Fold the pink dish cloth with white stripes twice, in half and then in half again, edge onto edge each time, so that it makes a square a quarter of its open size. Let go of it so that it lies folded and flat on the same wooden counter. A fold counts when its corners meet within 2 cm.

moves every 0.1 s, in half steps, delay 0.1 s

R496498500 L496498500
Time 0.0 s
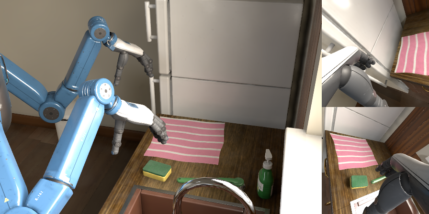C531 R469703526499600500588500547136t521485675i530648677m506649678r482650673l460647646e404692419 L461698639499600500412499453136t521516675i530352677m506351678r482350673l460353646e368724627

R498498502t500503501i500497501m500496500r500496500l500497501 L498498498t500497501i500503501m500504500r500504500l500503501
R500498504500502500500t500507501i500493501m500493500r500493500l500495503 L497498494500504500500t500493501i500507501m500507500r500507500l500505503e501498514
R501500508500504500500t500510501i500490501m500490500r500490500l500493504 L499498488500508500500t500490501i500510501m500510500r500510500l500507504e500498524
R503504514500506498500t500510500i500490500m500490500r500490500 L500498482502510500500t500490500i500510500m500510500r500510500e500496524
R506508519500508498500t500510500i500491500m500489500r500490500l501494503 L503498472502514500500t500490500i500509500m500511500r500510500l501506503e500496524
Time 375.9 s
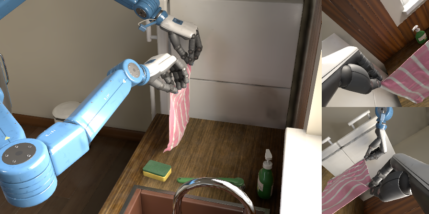C531 R503667556553580529526453584000t518559677i531574679m505571677r482570673l461573655e419636411 L523667619523597503407521529000t519440677i532427679m505427678r482430673l461427655e383577667

hold
R498498500 L498498500
R504498500 L502498498502500498500e514522501
R512496497 L510498495e518530502
R523496494500502498500 L523498492500498496500e526542499
R535496490 L535500488499498494500e532556497
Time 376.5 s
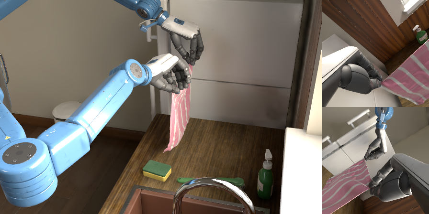C531 R506667555553580528526453584000t518559677i531574679m505571677r482570673l461573655e420636412 L526667618524597504407522528000t519440677i532427679m505427678r482430673l461427655e386580667

R547496487502502496500 L547500485501498492500e537568492
R555494484501502494500 L553502483501498490500e541572488
R553496483501504494500 L550504481501496488500e538566482
R547496483501504494500 L545504483501496486500e534558478
R537498486 L535508486498498484500e527558487
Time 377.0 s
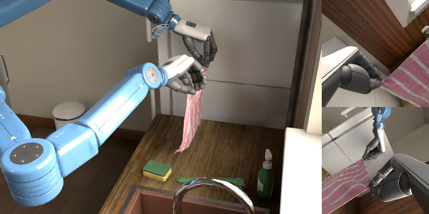C531 R521667551557578528526451583000t518559677i531574679m505571677r482570673l461573655e422638413 L541668614531595506408529526000t519440677i532427679m505427678r482430673l461427655e394595664

R525500491 L525516489496500484500e522558496
R506506499 L506524497497500488500e513544505
R486514505 L484530504499500492500e504540520
R457524512 L455532513500500496500e490536545
R434532521500500498500 L432536519500500502500e479522554
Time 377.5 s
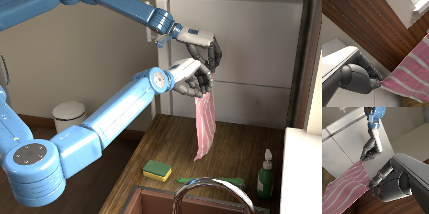C531 R521671551557577528526451583000t518559677i531574679m505570677r482570673l461573655e422639413 L541676614538592505410536525000t519440677i532427679m505427678r482430673l461427655e394604671

R426536524 L426534524501500506500
R430542521 L430538521501500510500
R438548520 L436538519503500512500
R442552520 L439540516503502514500
R442552518 L440538518504502516500e489492513
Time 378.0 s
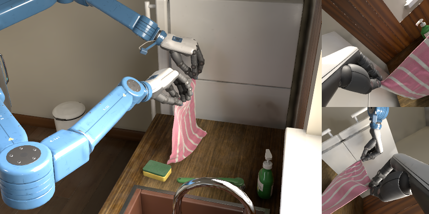C531 R504683556558576528526450583000t518559677i531574679m505570677r482570673l461573655e419639411 L524686620533594506408530525000t519440677i532427679m505427678r482430673l461427655e387605683

R438548520 L440536520504500516500e489486509
R436544521 L438530520504500516500e487496515
R436542521 L436530519504500516500e487520527
R438542520 L436530521503500514500e487522527
R438540520 L438532518503500514500
